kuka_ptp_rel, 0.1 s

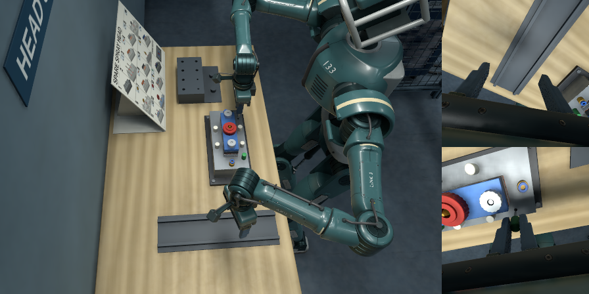R joints 90 18 -94 111 -91 86 -93, 354 -4 128, 0 0 -100, 11 -99 0, 14. L joints 88 87 -83 111 91 -94 -133, 369 436 172, 0 0 -100, 40 -92 0, 80. Torso joints 440. Base. Camera 452 875 1179, -3 -56 -83, -100 -2 5

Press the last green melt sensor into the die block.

R: PTP_REL {A1 -0.05, A2 -0.07, A3 -0.05, A4 0.10, A5 -0.08, A6 -0.03, A7 0.18}
R: GRIP(0.2)
